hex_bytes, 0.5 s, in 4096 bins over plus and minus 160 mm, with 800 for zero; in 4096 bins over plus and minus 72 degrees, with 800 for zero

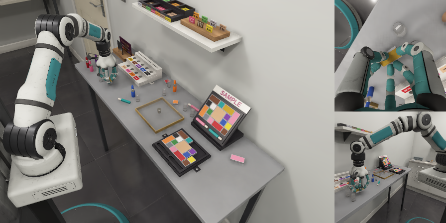R -320 783 1147, 0 100 0, 92 0 39, 16, tips 0 -19 144, 32 -10 145, 8 12 145, -8 12 145, -30 -10 145. Base. Camera 826, 0 67 74, 100 0 0

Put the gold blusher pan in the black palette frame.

32C9056638027F8A56FE3800800800800800800800800800800800800800800800800800800
